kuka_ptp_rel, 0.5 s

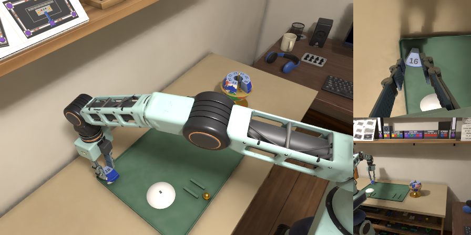R joints -23 76 -14 35 14 69 2, 693 230 73, 2 0 -100, 21 -98 0, 34. Torso joints 429. Base. Camera 198 425 791, 45 -53 -72, -78 -63 -3

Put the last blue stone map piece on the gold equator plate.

PTP_REL {A1 3.73, A2 -19.25, A3 -3.17, A4 28.41, A5 2.58, A6 -7.91, A7 -7.29}
GRIP(24.2)
SET_torso({t1 1.5})
